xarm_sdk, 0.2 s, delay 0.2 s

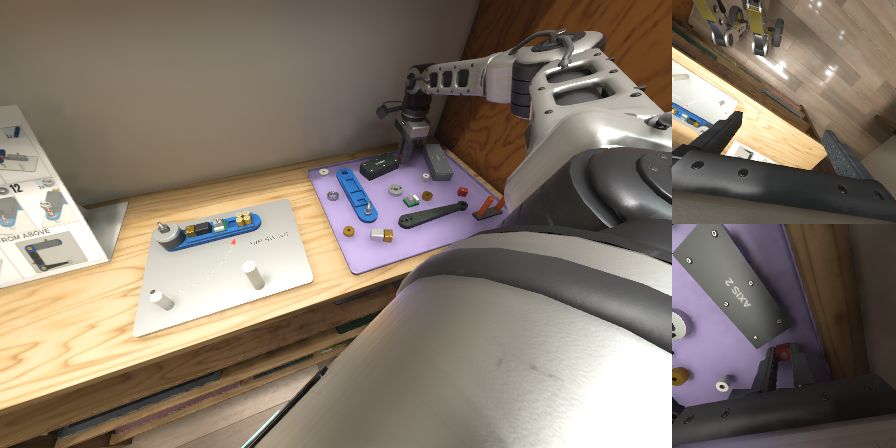R 414 -610 24, 0 0 -100, 85 -52 0, 19. L 300 310 353, 0 0 -100, 0 100 0, 110. Base. Head -42 50. Camera 97 -52 434, 48 -43 -77, -67 -74 0
right.set_servo_cartesian([413.7, -610.5, 24.4, -179.9, 0.0, 58.6])
right.set_gripper_position(146)
left.set_servo_cartesian([299.8, 309.9, 353.4, 180.0, 0.0, -179.9])
left.set_gripper_position(850)
base.move(0.0, 0.0, 0.0)
head.move(-42.1, 50.0)

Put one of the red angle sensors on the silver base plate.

right.set_servo_cartesian([422.0, -571.9, 85.8, -180.1, 0.0, 59.1])
right.set_gripper_position(0)
head.move(-42.0, 50.0)
